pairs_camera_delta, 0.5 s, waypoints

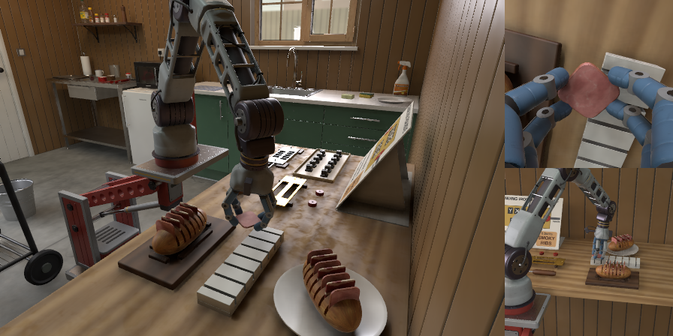R -9 118 729, -8 85 52, 97 18 -14, 37, tips 19 -26 146, 18 26 146, -18 26 146, -18 -26 146. Camera 446, 1 -93 -37

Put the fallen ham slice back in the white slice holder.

position x=+15 y=-2 z=+3 rotation rx=-3.9 ry=+17.8 rz=+7.8 grip=-14 thumb thumb_x=+0 thumb_y=+5 thumb_z=-2 index index_x=+0 index_y=-7 index_z=-2 middle middle_x=+0 middle_y=-6 middle_z=-2 ring ring_x=+0 ring_y=+8 ring_z=-2
